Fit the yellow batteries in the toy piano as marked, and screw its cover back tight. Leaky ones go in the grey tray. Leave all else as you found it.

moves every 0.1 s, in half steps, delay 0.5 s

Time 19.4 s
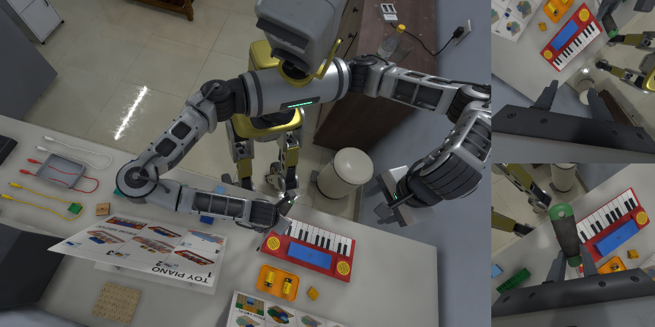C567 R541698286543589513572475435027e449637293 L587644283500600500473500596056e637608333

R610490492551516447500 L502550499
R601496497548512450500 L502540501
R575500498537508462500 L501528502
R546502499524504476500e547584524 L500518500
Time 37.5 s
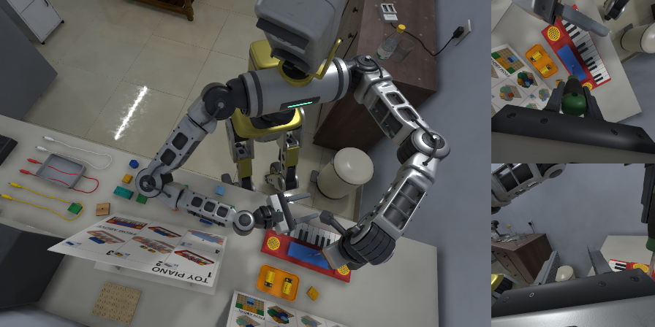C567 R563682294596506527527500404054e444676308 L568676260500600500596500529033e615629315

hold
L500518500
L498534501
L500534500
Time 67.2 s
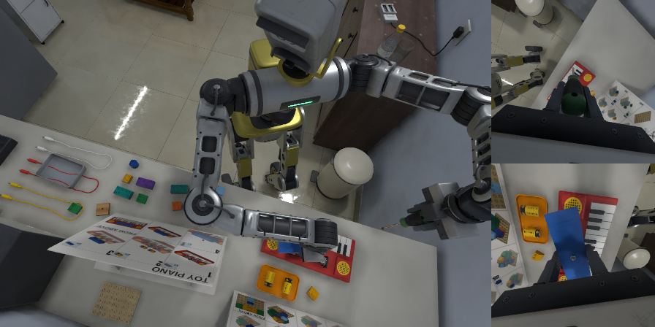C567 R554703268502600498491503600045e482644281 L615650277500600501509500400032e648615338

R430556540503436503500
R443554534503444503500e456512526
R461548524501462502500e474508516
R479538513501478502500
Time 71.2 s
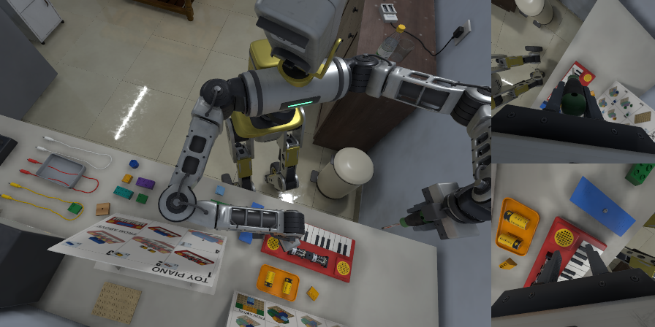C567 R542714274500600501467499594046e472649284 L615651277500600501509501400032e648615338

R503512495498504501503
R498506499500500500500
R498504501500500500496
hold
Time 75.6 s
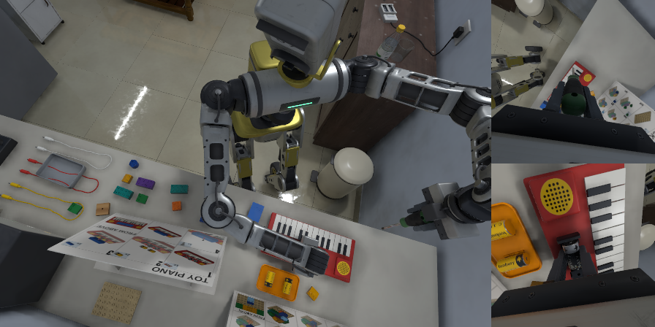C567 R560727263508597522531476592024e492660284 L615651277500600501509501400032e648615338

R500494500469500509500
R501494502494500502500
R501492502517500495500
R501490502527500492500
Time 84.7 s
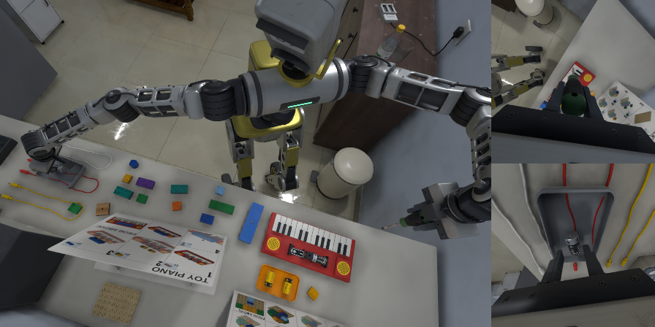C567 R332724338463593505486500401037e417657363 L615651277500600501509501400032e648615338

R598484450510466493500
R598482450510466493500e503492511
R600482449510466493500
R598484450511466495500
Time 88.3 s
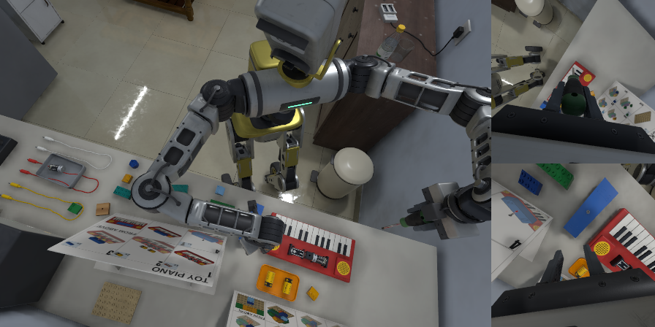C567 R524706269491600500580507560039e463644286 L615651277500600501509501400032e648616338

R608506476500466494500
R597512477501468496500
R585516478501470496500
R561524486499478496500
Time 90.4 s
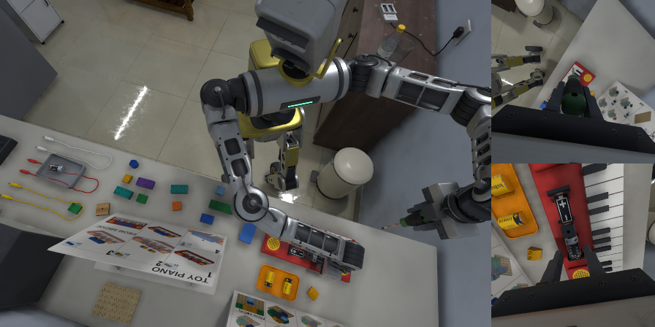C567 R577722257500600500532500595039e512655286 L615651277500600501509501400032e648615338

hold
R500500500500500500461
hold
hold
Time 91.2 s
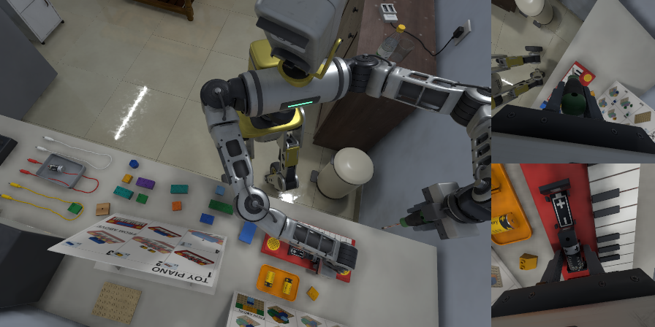C567 R577728257500600500532500595025e513658287 L615651277500600501509501400032e648615338

R500498500526500490500
R502496499528500489500
R502496499521500494500
R502498499498500501500
R501500498475500507500e479486487
R501498498460500512500e476476484
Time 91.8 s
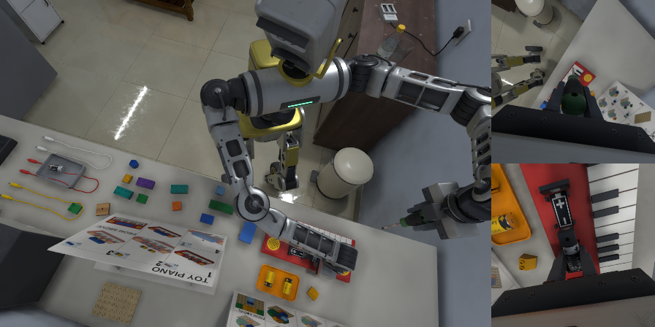C567 R577728257502600507532493595024e514659288 L615651277500600501509501400032e648615338

R501498496454500514500
R501496498456498513500
R499496498467498510500
R501496502496500501500
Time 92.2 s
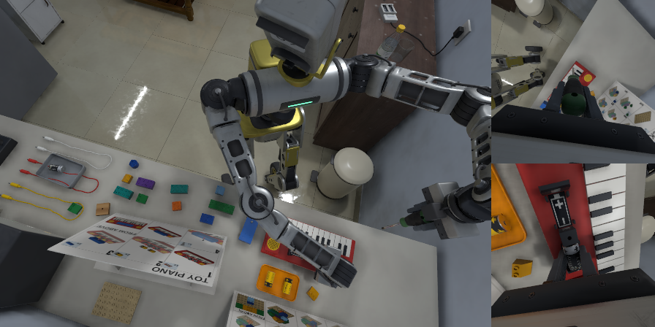C567 R577727257504599513532486594024e514658288 L615651277500600501509501400032e648615338

R501496502525500493500
R501498502546500486500
R501496502551500483500
R501496502547500484500
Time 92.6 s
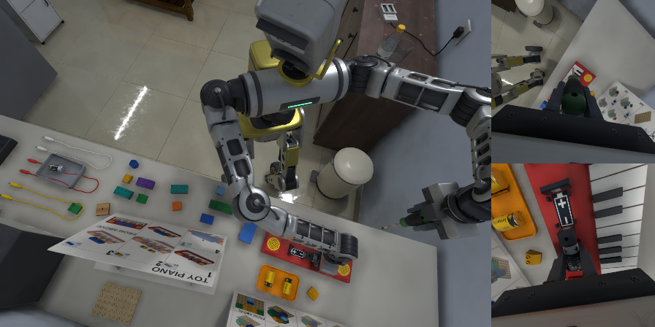C567 R577727256494598481531519593024e513654286 L615651277500600501509501400032e648615338

R502496501538500487500
R502496499508500498500
R502496499473500508500
R499496498454500514500
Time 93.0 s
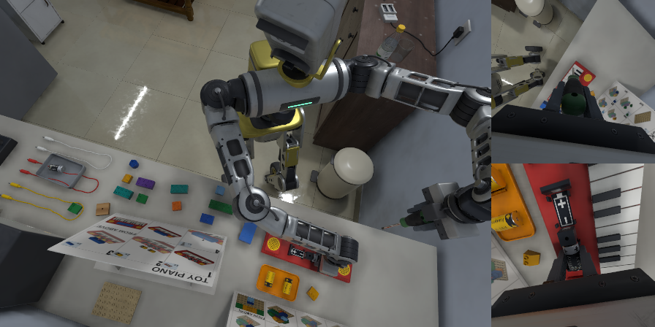C567 R577727257500600503531497595024e514658287 L615651277500600501509501400032e648615338

R498494499451500517500e479470485
R499494498457500515500e496470493
R499494498469500509500
R500494500494500502500
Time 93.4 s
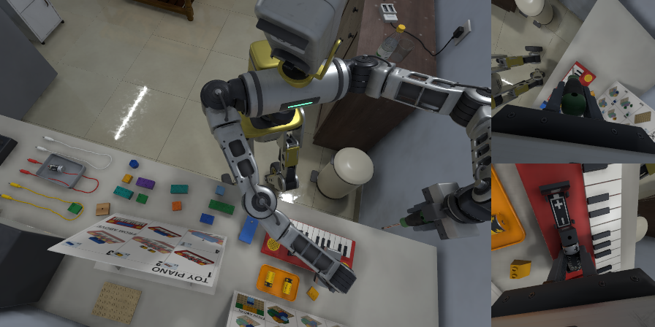C567 R577727257505598518531481593024e515658288 L615651277500600501509501400032e648615338

R501494502517500495500
R501492502527500492500
R501488502524500491500
R500480500515500493500
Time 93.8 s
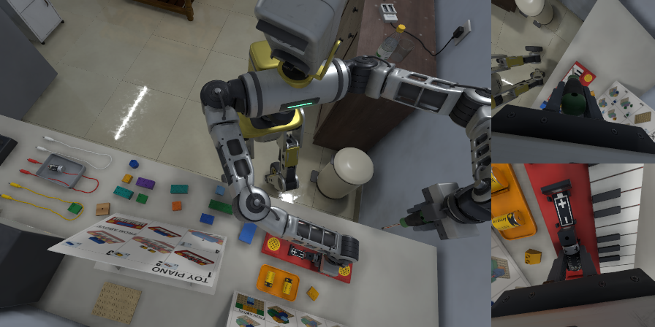C567 R577727256496599487531513594024e513654286 L615651277500600501509501400032e648616338

R500472500
R500464500
R501468502
R500482500501500502500
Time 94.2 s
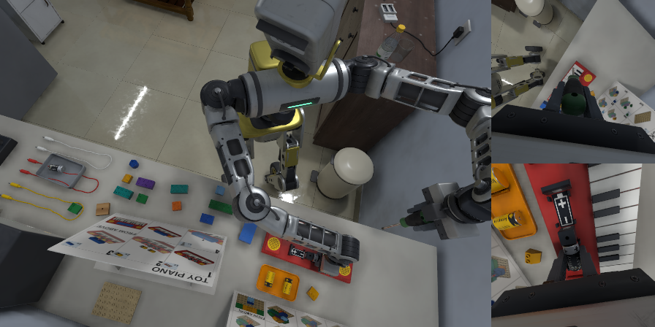C567 R577726256498600494531507595024e513655286 L615651277500600501509501400032e648616338

hold
R500498500
R498496501
hold
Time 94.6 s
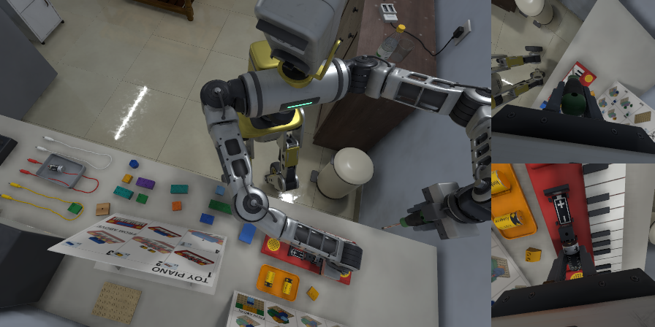C567 R577720257501600500531500595024e512653285 L615651277500600501509501400032e648616338

hold
hold
R496486501500502500500
R487472504500506500500
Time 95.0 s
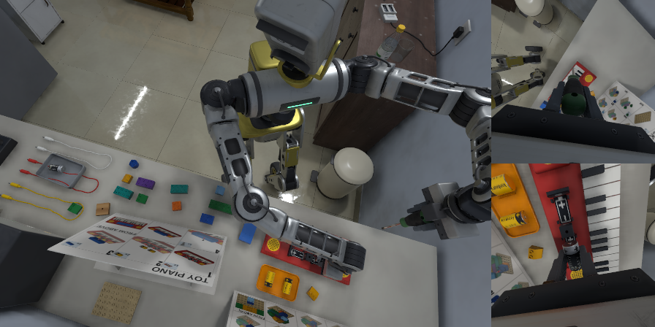C567 R577718257500600500531500595024e512652285 L615651277500600501509501400032e648616338

R456470513500516500500e445476483
R424480525501526502500
R400490530501534504500
R391498533501538504500
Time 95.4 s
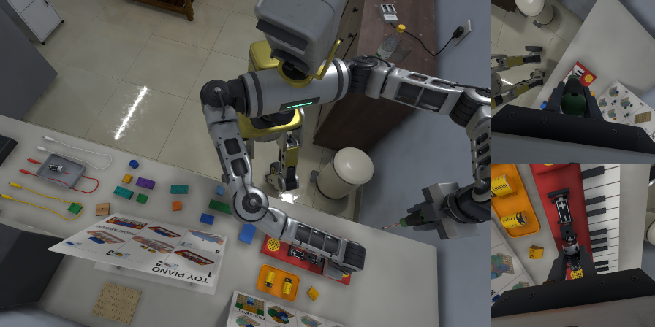C567 R577717257500600500532500595024e511651285 L615651277500600501509501400032e648616338

R391500533501538504500
R394500536501538504500e397490510
R392500537501540504500
R390502537499540504500
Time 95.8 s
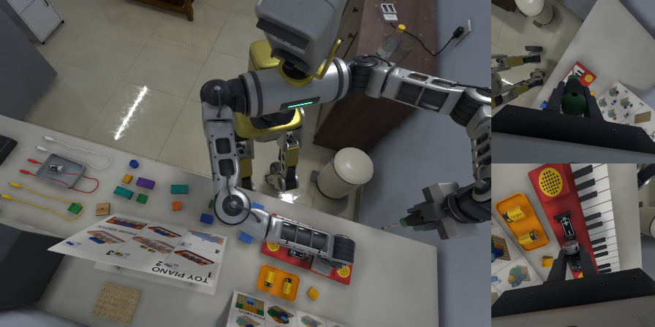C567 R562712261499600500548501588024e494647281 L615651277500600501509501400032e648615338

R390502537499540504500
R390500537499540504500
R390500537499538504500
R388502538499538504500
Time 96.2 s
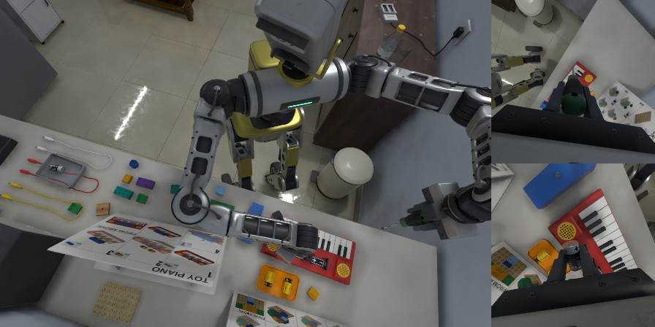C567 R540712268497600500571502571024e471646283 L615651277500600501509501400032e648615338

R389502533499538504500
R391502533499538504500
R393500534499540502500
R395498534497540503500
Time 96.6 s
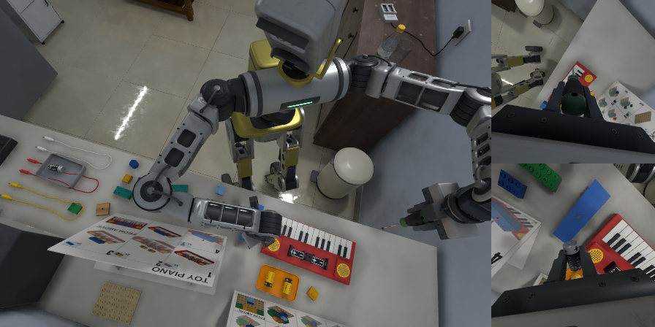C567 R519712275495600500586505551024e455646290 L615651277500600501509501400032e648615338

R395498534497538505500
R393500534497538505500
R391500535497538503500
R390498537497538503500e464490617
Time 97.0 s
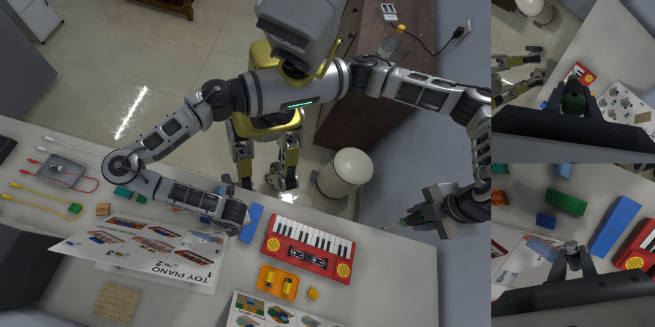C567 R492712284493600501598507520024e431645310 L615651277500600501509501400032e648615338

R391498535497538505500e476496616 Le500504500
R393500534497538505500
R393500534495538504500
R394500538495538504500
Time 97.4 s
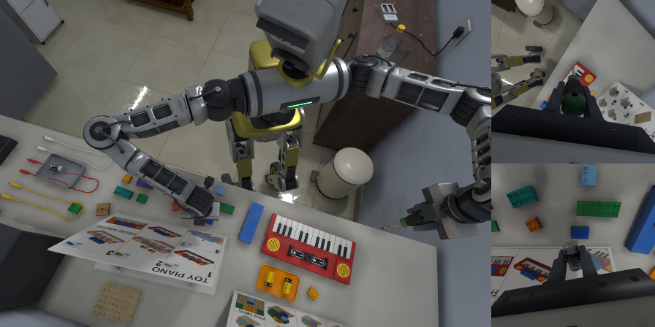C567 R469712291490600501599510491024e418642333 L615651277500600501509501400032e648615338

R394498536495538504500e509494585
R393500534497538505500e511498572
R393502532495538506500e513498563
R391500533495538504500e514498552
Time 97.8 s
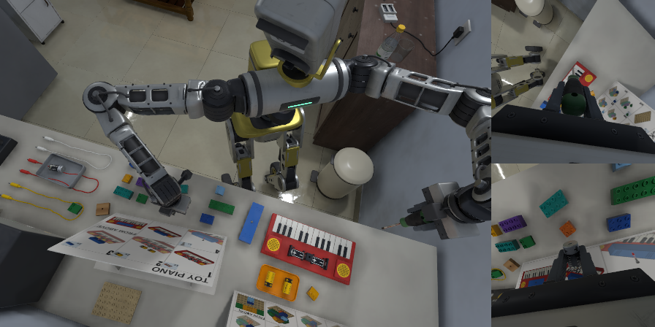C567 R449712297488599501594511467024e415641351 L615650277500600501509501400032e648616338

R391498533495538504500e512498540
R393498532495538504500e510500534
R395498532493538504500e509504522
R395498534493538506500e507506517 Le501498504
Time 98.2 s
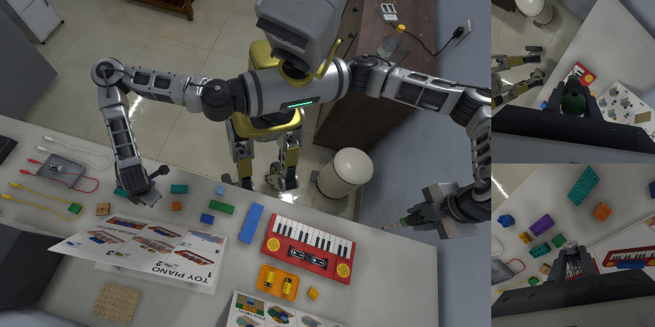C567 R426712305486599502580512441024e416639371 L615651277500600501509501400032e648616338

R393498534493538506500
R391498535493538504500
R392506537493536504500
R393510534493536504500
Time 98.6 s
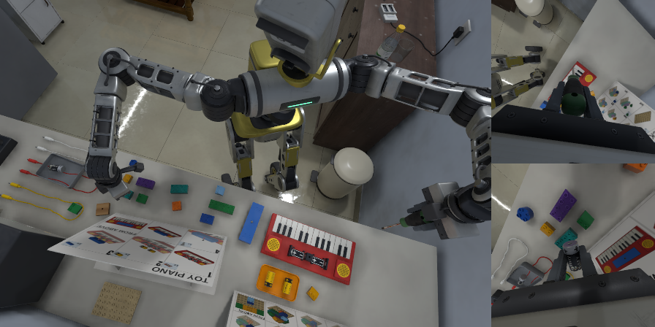C567 R400712313484599501557510418024e419639381 L615651277500600501509501400032e648616338

R393512532493538504500e492522473
R392514530493538504500
R398516529493534506500
R409518525495530506500
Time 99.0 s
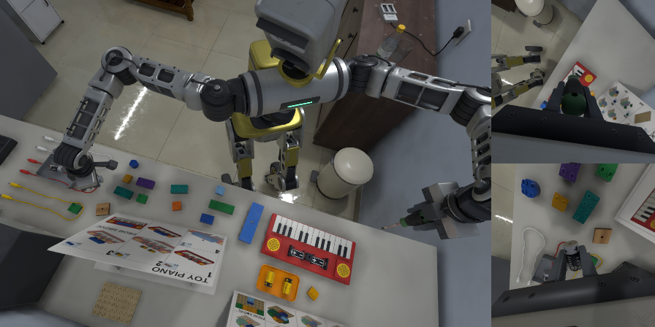C567 R376712321482598501531507405024e419641382 L615651277500600501509501400032e648615338

R436522517497522503500
R461526508497514503500
R480520502
R494514500
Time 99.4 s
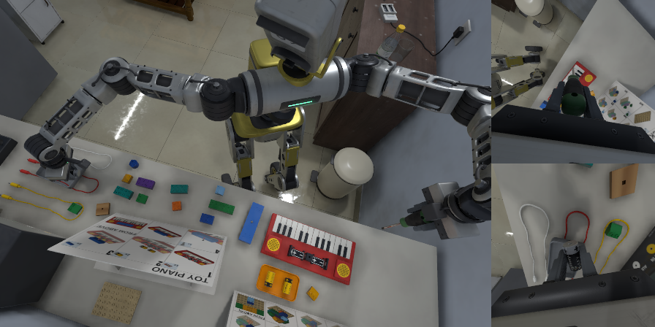C567 R353715328480598501504502400024e417645374 L615651277500600501509501400032e648615338

R500508500500500500500
hold
hold
R502504499
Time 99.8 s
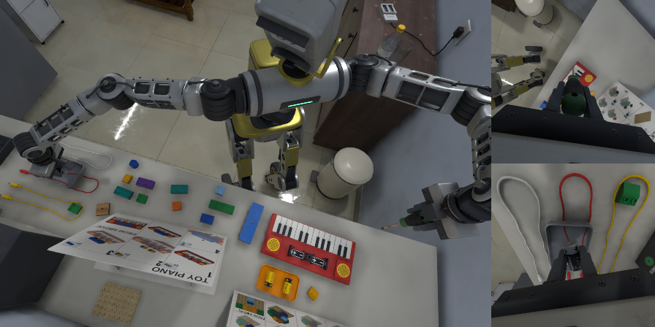C567 R343720331478598502492500400024e416649365 L615651277500600501509501400032e648615338

R502510499
R504518499
R506528498
R506538498
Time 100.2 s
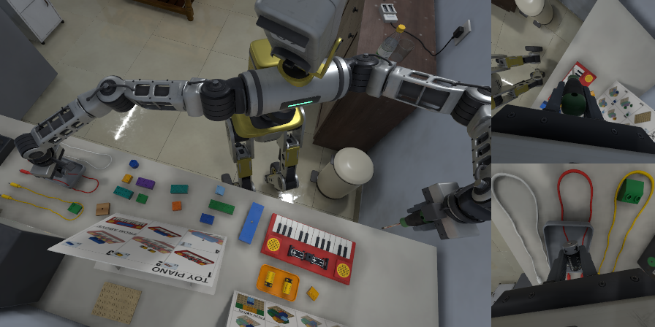C567 R343721331478598502492500400024e416650365 L615651277500600501509501400032e648615338

R502542501
R500532500
R500518500
R502508499
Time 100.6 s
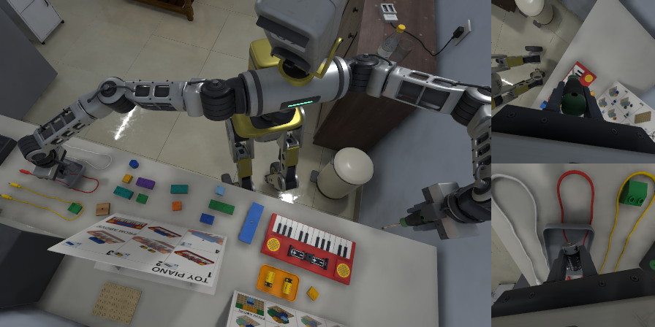C567 R344724330478598502492500400024e416651365 L615651277500600501509501400032e648615338

R500504500500500500515
R500502500500500500513
hold
hold
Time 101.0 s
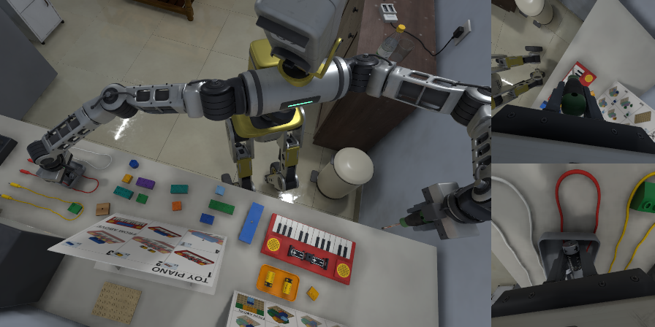C567 R345732330479598502492500400024e417655363 L615651277500600501509501400032e648615338

hold
hold
R500482500
R501462498
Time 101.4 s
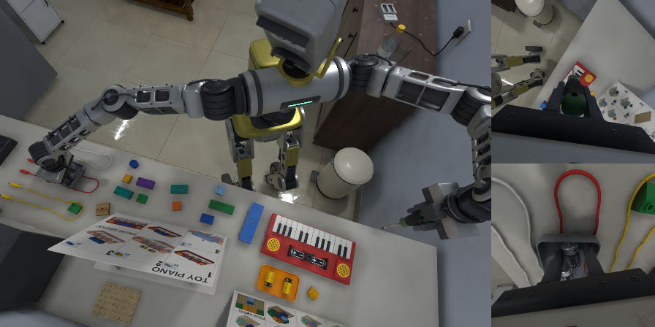C567 R345733330478598502492500400037e417656362 L615651277500600501509501400032e648615338

R510438497502496499500
R522426496504486499500
R543436489506470498500
R566456482510456497500
R587478476511442497500
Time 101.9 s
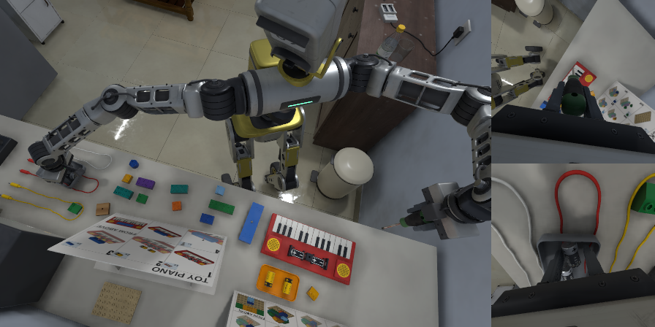C567 R345730330478598502492500400037e416653364 L615651277500600501509501400032e648615338

R600492470513432494500
R605498468515428493500
R604500471515428493504e507488525
R606500472513428494500e508490519
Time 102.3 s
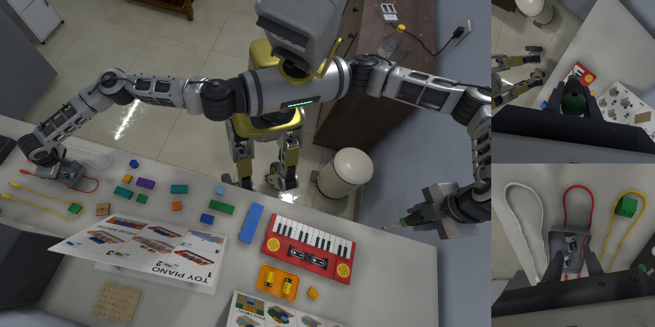C567 R351717328479598502508503400037e417645374 L615651277500600501509501400032e648615338

R608498472513428494497e506488513
R608498470512428492500
R606500470512426492500
R607500468510426493500
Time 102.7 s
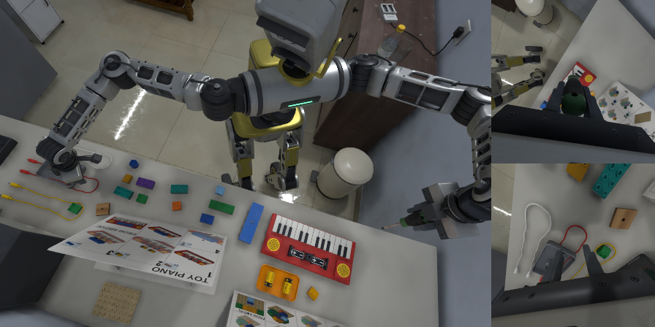C567 R370714323480598502549511413037e419641380 L615651277500600501509501400032e648615338

R608500470511428495500e492494480
R608500470511428495500e489500472
R605500468509428495505e488500460
R603498469508428493500e488502452
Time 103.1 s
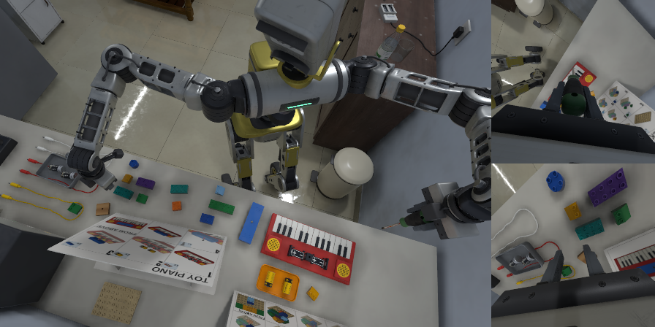C567 R392714317483599502586516452038e420638383 L615651277500600501509501400032e647616338

R603496467508428493497e487502441
R605498466509428495500e486506431
R605496466507428496500e490510424
R603496469507428496500e494512416
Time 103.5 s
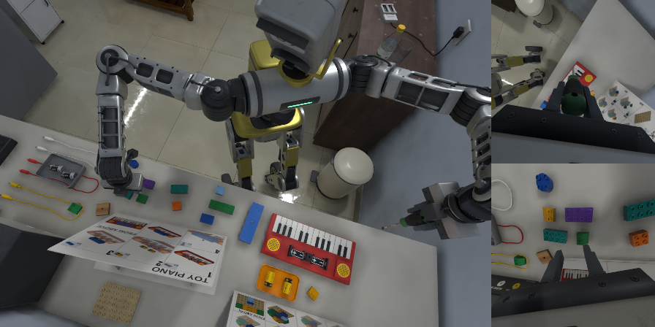C567 R418714310486599501598513512038e418637376 L615651277500600501509501400032e648615338

R606496470507428494500
R608494470507428494500
R608496470505428496504
R607496468505428496500
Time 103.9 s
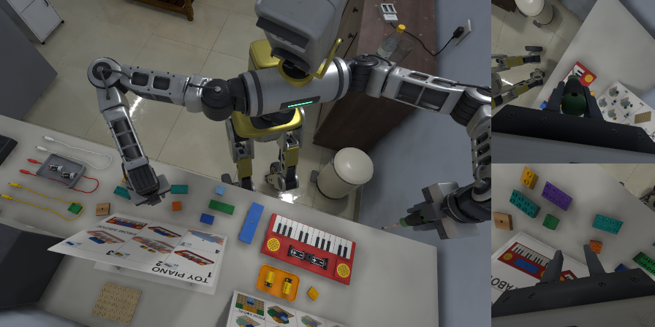C567 R441713303489599501578508562040e415638362 L615651277500600501509501400032e648615338

R609494467505428494497
R605494468505428494500
R602494469503428495500e555508398
R602496471503428495500e563506404
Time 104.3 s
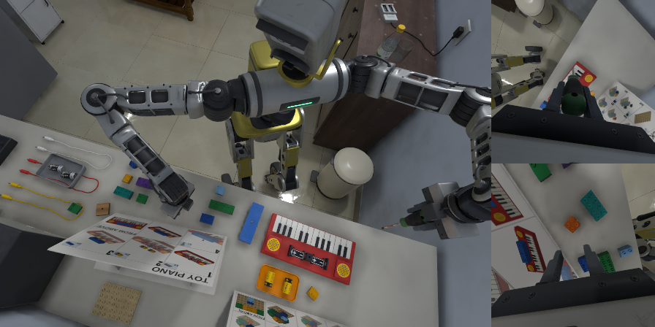C567 R464712296492600501535502594041e416641340 L615650277500600501509501400032e648615338

R604496471503430495500e570504408
R602498469501434496500
R597498462501438496500
R583502450501446496500
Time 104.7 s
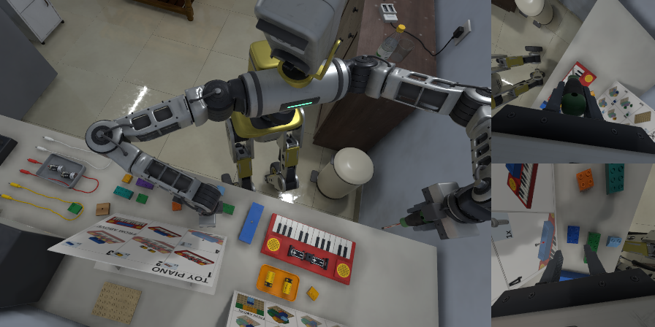C567 R487711289495600501481498598041e426645316 L615651277500600501509501400032e648615338

R570506435499456496500
R557510420499468498500
R548512410499478498500
R541516402499482498500
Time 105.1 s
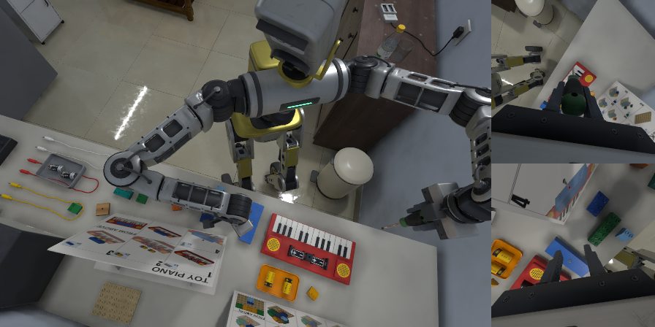C567 R506710284497600500440498580041e438646301 L615651277500600501509501400032e648616338

R537520399499484498500
R534522404498488499500e568506477
R531524415498490499500
R523526439498492499500
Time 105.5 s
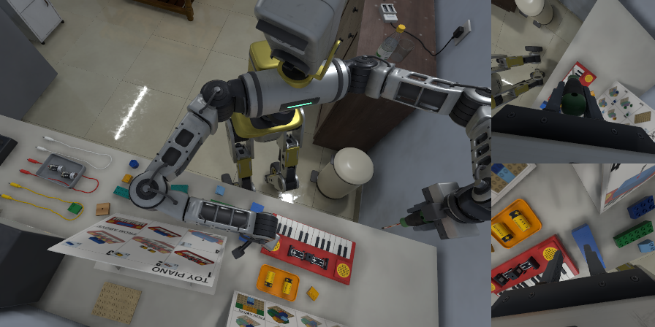C567 R522711271499600501416499555041e454647290 L615651277500600501509501400032e648616338

R514530462
R504522480498498501500
R498514494
hold
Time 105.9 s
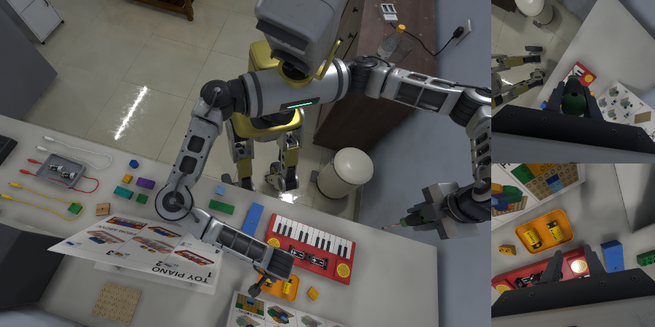C567 R532716248500600501410499543041e473650283 L615650277500600501509501400032e648615338

R498504501
hold
hold
hold
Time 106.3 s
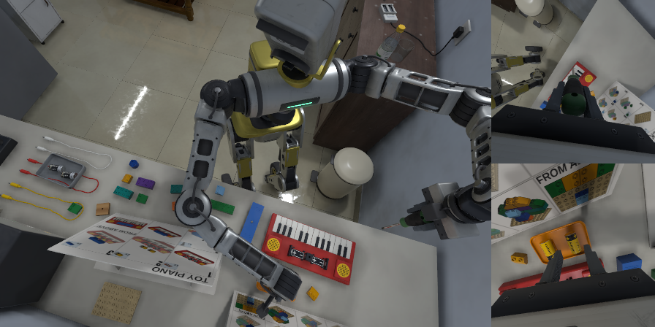C567 R535721241500600501408499539041e478653283 L615651277500600501509501400032e648615338

R500504500500498500500
R500510500500494500500
R501522502500490500500
R501534502500488500500
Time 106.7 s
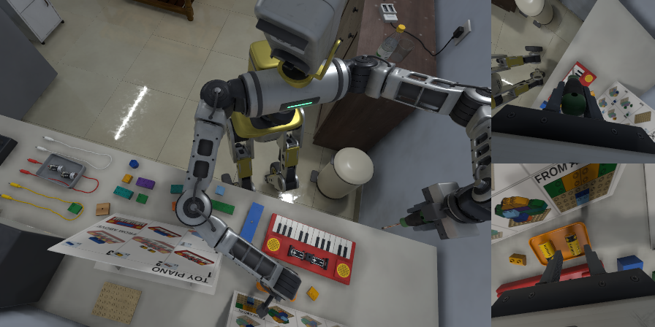C567 R535722241500600500408500540041e478653283 L615651277500600501509501400032e648615338

R501544502500490500500
R501546502
R501534502
R500520500
R499510498
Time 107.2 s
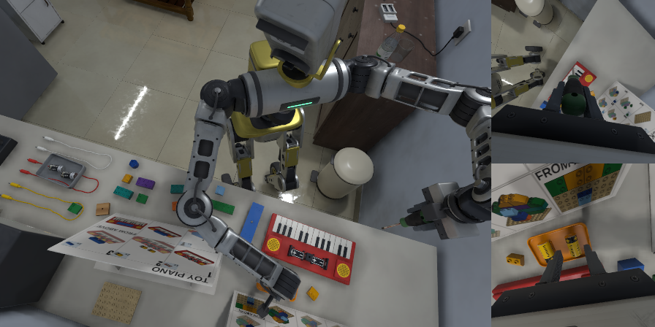C567 R535725241500600500406500535041e479655283 L615651277500600501509501400032e648615338

hold
hold
R500500500500498500460
hold
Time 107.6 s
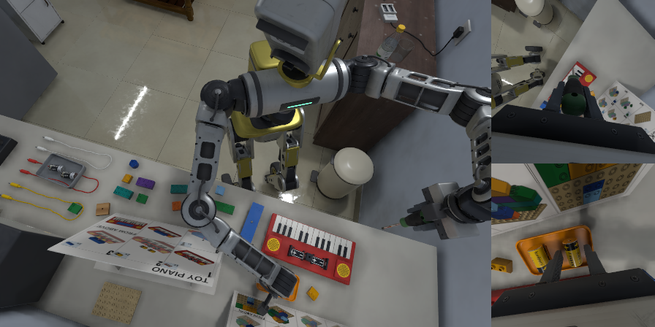C567 R535733241500600500405500532041e480659284 L615651277500600501509501400032e648615338

hold
hold
hold
hold
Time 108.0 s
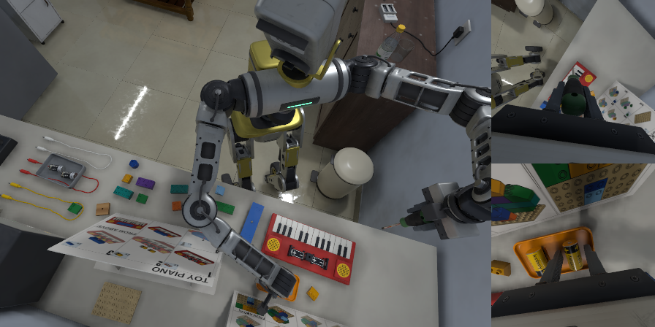C567 R535734241500600500405500532041e480659284 L615651277500600501509501400032e648615338

R500500500500500500515
R500500500500500500506
hold
hold
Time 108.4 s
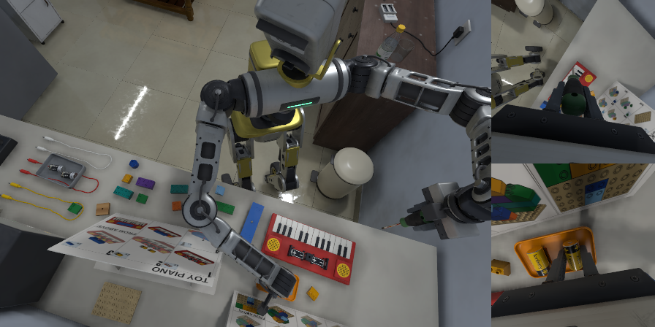C567 R535734241500600500405500531027e480659284 L615651277500600501509501400032e648615338

R500498500
R500492500
R500492500500500500467
R500496500
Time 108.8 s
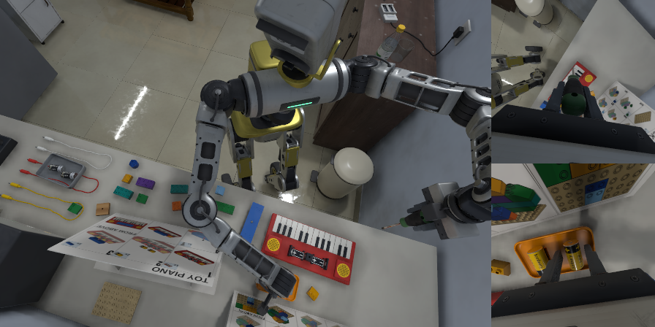C567 R535734241500600500405500531033e480659284 L615651277500600501509501400032e648615338

hold
hold
hold
hold
